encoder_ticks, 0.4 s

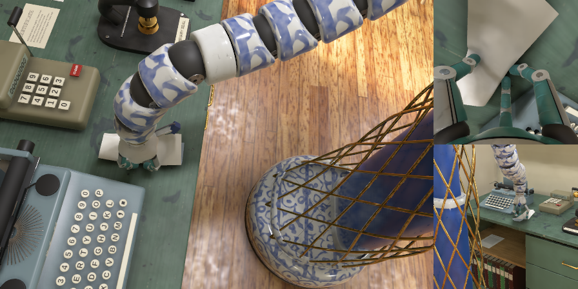R joints -35 13 4 11 7 -27 -65, 696 123 794, 1 1 -100, -7 100 1, 42, tips 0 -56 147, 14 7 146, -13 8 146. Torso joints 822. Camera 575 457 1664, -6 -43 -90, -99 -11 12
1649,2200,2097,2168,2125,1738,1304,42,0,-56,147,14,7,146,-13,8,146,822

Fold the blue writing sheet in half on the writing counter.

1649,2201,2097,2164,2126,1740,1302,40,0,-54,146,12,9,148,-16,5,148,822
